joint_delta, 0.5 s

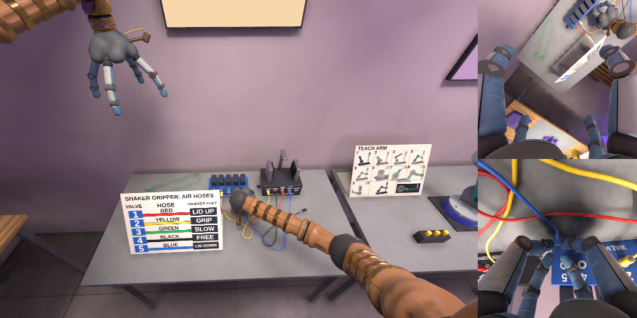R joints 30 38 -90 83 4 -73 30, 755 -56 35, 56 -13 -82, 72 56 41, 23, tips 0 -21 179, 22 0 179, 0 21 179, -21 0 179. L joints 46 106 -78 76 -77 105 -56, 765 336 657, 0 0 -100, 0 -100 0, 195, tips 0 110 179, 110 0 179, 0 -110 179, -110 0 179. Torso joints 514. Base. Camera 121 -1 962, 72 -3 -70, -4 -100 0

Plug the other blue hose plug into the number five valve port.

R498498500492497507501501i500500500m500500500r499500500 B500500500
